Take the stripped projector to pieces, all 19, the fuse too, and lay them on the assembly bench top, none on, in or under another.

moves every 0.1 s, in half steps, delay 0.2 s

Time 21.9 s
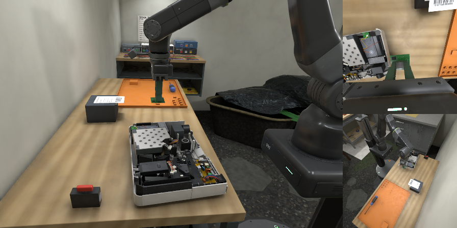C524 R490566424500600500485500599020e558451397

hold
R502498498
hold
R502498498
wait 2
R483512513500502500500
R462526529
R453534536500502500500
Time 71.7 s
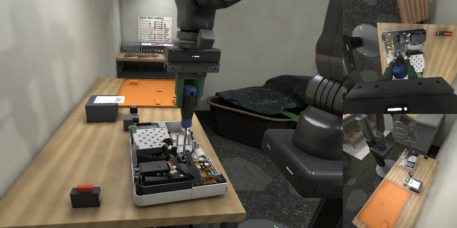C524 R510546362500600500404500471032e587438376

R504502504502430498500
R504502504500430498500
R502502504500430498500
R502502502502430498500
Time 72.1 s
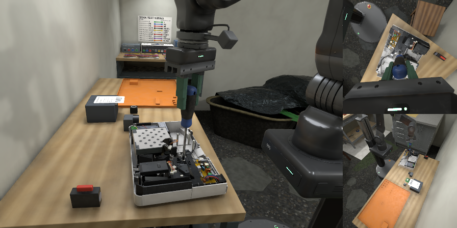C524 R510546363500600500432500427032e587438376

R502502500502432498500
R502500500502432500500
R502500502502436500500
R502500502500460500500
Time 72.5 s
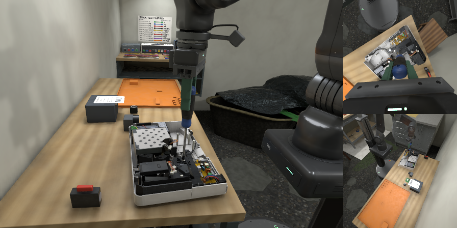C524 R510546362501600500477500403032e587438376

R502500502500486500500
hold
hold
R502500502502484498500
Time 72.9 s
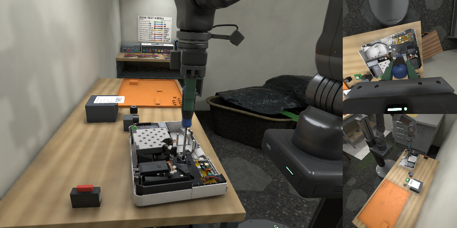C524 R510546362500600500501500400032e587438376

R502500504502472498500
R502500504500480500500
hold
hold
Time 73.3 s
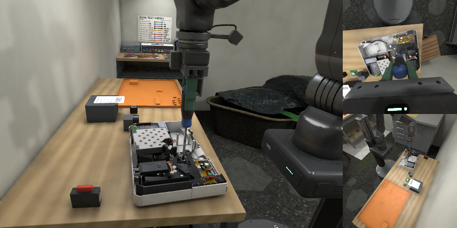C524 R510546363501600500514500401032e587438376

hold
R502498502
R502494502
R502488502
R502484500
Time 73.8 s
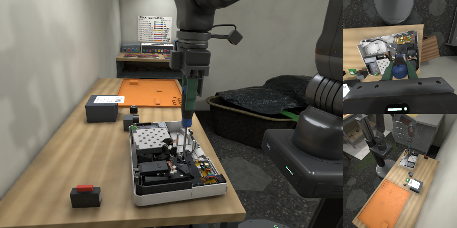C524 R510546363500600500515500401032e587438376

hold
hold
hold
R502498502500544500500
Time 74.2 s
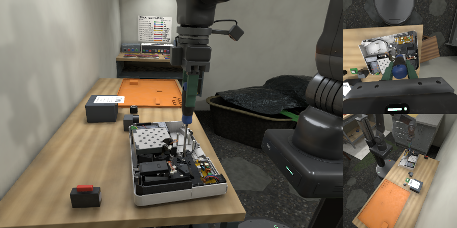C524 R510544363501600500515500401032e588438377

R502498502502590500500
R502498500502606500500
R502500500500608500500
R502500500500608502500
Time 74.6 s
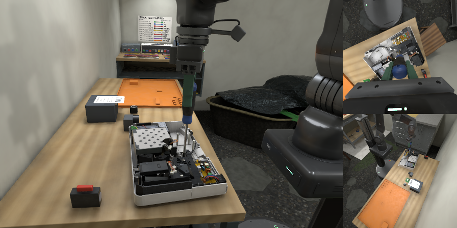C524 R510544363501600501472501404032e588438377

R500498500502606502500
R500498500502606500500
R502500502500608500500
R502500502500608502500
